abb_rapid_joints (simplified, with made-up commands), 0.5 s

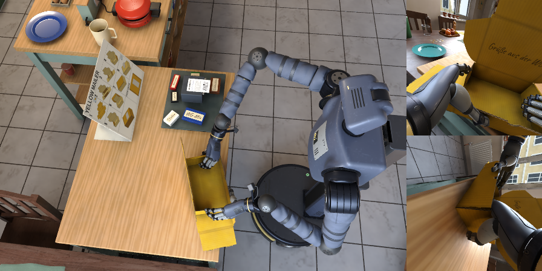R joints 88 25 -121 89 113 -7 -82, 571 18 883, 60 21 -77, -35 94 -1, 32, tips 15 23 124, 21 70 125, 4 70 125, -13 71 121, -28 73 109. L joints -14 19 -12 131 -16 -55 95, 486 207 924, 65 -46 -60, -62 -78 -8, 96, tips 15 24 117, 21 -117 118, 4 -118 119, -12 -118 115, -28 -115 94. Torso joints 731. Base. Camera 472 551 2304, 8 -42 -90, -99 -13 -3
T_ROB_R: MoveAbsJ [87.8,24.7,-121.2,89.4,113.0,-7.0,-81.8], v10, fine, tool0;
T_ROB_R: g_MoveTo 32.1;
T_ROB_R: Set_thumb [14.6,23.0,124.3];
T_ROB_R: Set_index [21.2,70.0,125.1];
T_ROB_R: Set_middle [3.7,70.2,124.9];
T_ROB_R: Set_ring [-12.6,71.0,121.3];
T_ROB_R: Set_little [-27.6,72.6,109.1];
T_ROB_L: MoveAbsJ [-13.8,19.4,-11.5,130.7,-15.6,-55.2,95.1], v10, fine, tool0;
T_ROB_L: g_MoveTo 96.0;
T_ROB_L: Set_thumb [15.0,23.7,116.7];
T_ROB_L: Set_index [20.8,-117.3,117.9];
T_ROB_L: Set_middle [3.9,-117.7,118.9];
T_ROB_L: Set_ring [-12.2,-118.1,115.0];
T_ROB_L: Set_little [-28.0,-114.9,94.4];
Set_torso [731.0];
Set_base [0.0,0.0,0.0];

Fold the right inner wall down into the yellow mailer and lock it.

T_ROB_R: MoveAbsJ [90.3,25.0,-122.9,91.1,112.0,-5.4,-80.1], v30, fine, tool0;
T_ROB_R: g_MoveTo 31.6;
T_ROB_R: Set_thumb [14.9,23.1,123.8];
T_ROB_R: Set_index [21.2,70.1,125.0];
T_ROB_R: Set_middle [3.7,70.3,124.8];
T_ROB_R: Set_ring [-12.5,70.2,121.1];
T_ROB_R: Set_little [-27.5,72.8,109.1];
T_ROB_L: MoveAbsJ [-13.6,19.4,-11.5,130.6,-15.1,-55.5,95.1], v10, fine, tool0;
T_ROB_L: Set_thumb [15.3,22.9,117.1];
T_ROB_L: Set_index [18.2,-115.7,118.6];
T_ROB_L: Set_middle [3.9,-117.4,119.0];
T_ROB_L: Set_ring [-12.2,-118.1,115.1];
T_ROB_L: Set_little [-28.0,-114.8,94.5];
